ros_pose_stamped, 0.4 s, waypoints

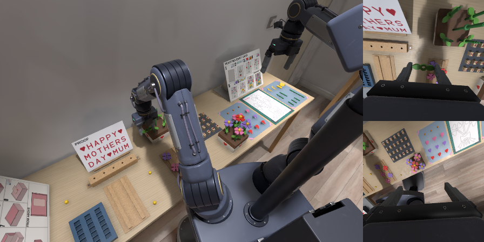R 402 -252 522, 0 0 -100, 0 -100 0, 110. L 478 314 207, -1 0 -100, 33 -95 -1, 58. Base. Camera -150 361 924, 65 -24 -73, -30 -95 4
right_pose: {position: {x: 0.4015, y: -0.2515, z: 0.5217}, orientation: {x: 1.000, y: 0.000, z: -0.001, w: 0.001}}
right_gripper: {position: 0.1100}
left_pose: {position: {x: 0.4777, y: 0.3137, z: 0.2074}, orientation: {x: -0.986, y: -0.166, z: 0.002, w: 0.003}}
left_gripper: {position: 0.0581}
base: {forward: 0.0000, left: 0.0000, turn_left: 0.000}

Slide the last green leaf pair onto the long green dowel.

right_pose: {position: {x: 0.4018, y: -0.2520, z: 0.5215}, orientation: {x: 1.000, y: 0.000, z: -0.001, w: 0.001}}
left_pose: {position: {x: 0.6148, y: 0.2455, z: 0.2567}, orientation: {x: -0.983, y: -0.183, z: -0.001, w: -0.001}}
left_gripper: {position: 0.0536}
